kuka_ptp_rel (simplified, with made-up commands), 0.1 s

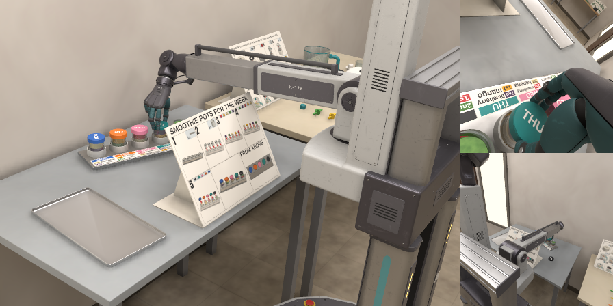R joints 1 84 277 35 -95 -106, 758 89 81, 0 0 -100, -26 97 0, 51, tips 16 13 122, 24 79 123, 6 79 123, -8 28 64, -17 31 56. Torso joints 711. Base. Camera -546 1528 914, 51 -74 -44, -80 -59 6

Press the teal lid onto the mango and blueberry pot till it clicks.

PTP_REL {A1 0.05, A2 -0.20, A3 -0.2, A4 -0.02, A5 0.13, A6 -0.15}
GRIP(36.6)
